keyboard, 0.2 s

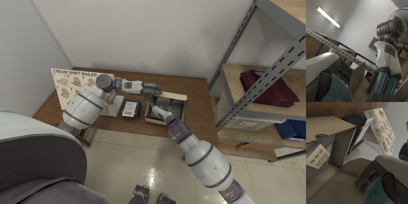R 65 571 452, 23 6 97, -96 17 22, 69, tips 22 13 153, 30 103 155, 6 102 154. L -11 531 456, 74 62 26, -67 65 36, 108, tips 21 6 154, 29 -124 154, 5 -122 155. Base. Camera 755, 0 80 59, 100 0 0

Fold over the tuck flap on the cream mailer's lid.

R> s1 L> d1 f3 s4 i1 e4 j3 x2 index 0 1 0
